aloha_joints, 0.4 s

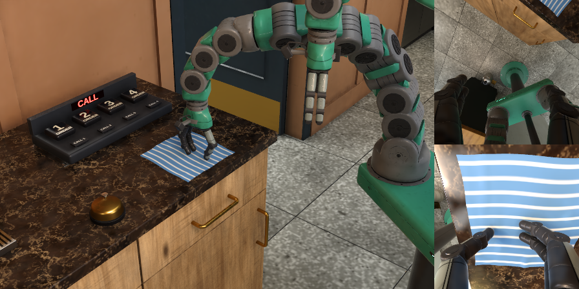R joints 43 10 -22 18 38 25 28, 617 -385 17, 0 0 -100, 54 -84 0, 42, tips 0 -30 145, 12 29 147, -12 29 147. L joints -35 5 0 13 0 38 95, 433 -54 311, 0 0 -100, -50 -87 0, 126, tips 0 75 145, 12 -74 147, -12 -74 147. Camera 991 962 907, -26 -81 -53, -95 31 -1
[-0.609, 0.081, -0.001, 0.233, 0.002, 0.656, 1.662, 1.00, 0.000, 0.075, 0.145, 0.012, -0.074, 0.147, -0.012, -0.074, 0.147, 0.749, 0.170, -0.382, 0.306, 0.671, 0.440, 0.497, 0.33, 0.000, -0.030, 0.145, 0.012, 0.029, 0.147, -0.012, 0.029, 0.147]

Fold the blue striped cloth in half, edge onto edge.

[-0.609, 0.081, -0.001, 0.233, 0.002, 0.656, 1.662, 1.00, 0.000, 0.075, 0.145, 0.012, -0.074, 0.147, -0.012, -0.074, 0.147, 0.808, 0.220, -0.389, 0.216, 0.593, 0.491, 0.700, 0.32, 0.000, -0.030, 0.145, 0.012, 0.028, 0.147, -0.012, 0.028, 0.147]
